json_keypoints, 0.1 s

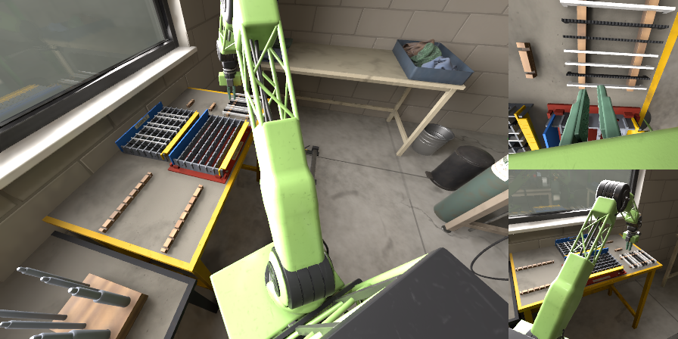R 934 -177 93, 0 0 -100, -43 -90 0, 15. Base. Camera 9 159 627, 58 -30 -76, -46 -89 0
{"arm": {"points": [933.5, -176.8, 213.2, 941.4, -161.0, 93.3, 926.4, -192.6, 93.2]}, "base": [0.0, 0.0, 0.000]}

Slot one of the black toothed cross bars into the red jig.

{"arm": {"points": [928.5, -182.1, 207.2, 933.9, -165.3, 87.2, 924.0, -198.9, 87.2]}, "base": [-0.2, 0.2, 0.000]}
